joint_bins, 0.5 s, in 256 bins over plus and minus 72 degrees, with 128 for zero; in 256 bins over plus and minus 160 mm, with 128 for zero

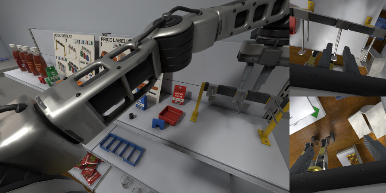R joints 134 67 -105 93 -71 115 -152, 389 -384 244, 0 0 -100, 0 -100 0, 110. L joints 110 -3 -91 33 102 -104 49, 566 35 207, 2 0 -100, 21 -98 0, 25. Torso joints 483. Base. Head 41 32. Camera 108 58 378, 64 55 -53, 65 -76 0

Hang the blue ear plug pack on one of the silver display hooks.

128 128 128 128 128 128 128 255 129 163 128 171 130 129 132 177 128 128 128 128 128 128
